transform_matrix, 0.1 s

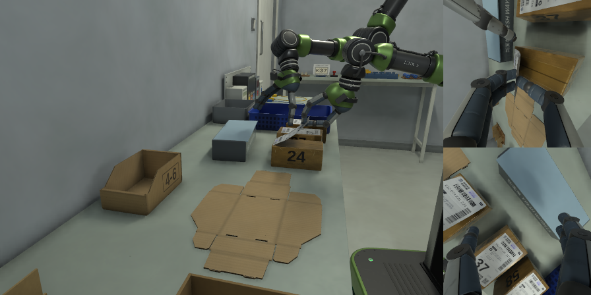R 609 80 135, 36 10 -93, 73 -65 22, 126, tips 0 -75 145, 12 74 146, -12 74 146. L 512 203 138, 74 -11 -66, -65 10 -75, 0, tips 0 5 144, 12 -6 146, -12 -6 146. Base. Camera 639 1218 374, 12 -94 -30, -99 -13 -1
right matrix: 0.578 0.732 0.360 0.609 0.758 -0.645 0.096 0.080 0.303 0.217 -0.928 0.135; gripper: 0.126; thumb: 0.000 -0.075 0.145; index: 0.012 0.074 0.146; middle: -0.012 0.074 0.146
left matrix: -0.150 -0.654 0.741 0.512 -0.989 0.101 -0.111 0.203 -0.002 -0.749 -0.662 0.138; gripper: 0.000; thumb: 0.000 0.005 0.144; index: 0.012 -0.006 0.146; middle: -0.012 -0.006 0.146
base: 0.000 0.000 0.000

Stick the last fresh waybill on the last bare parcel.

left matrix: -0.150 -0.724 0.673 0.498 -0.989 0.111 -0.101 0.205 -0.002 -0.681 -0.732 0.116; thumb: 0.000 -0.016 0.132; index: 0.012 0.015 0.134; middle: -0.012 0.015 0.134
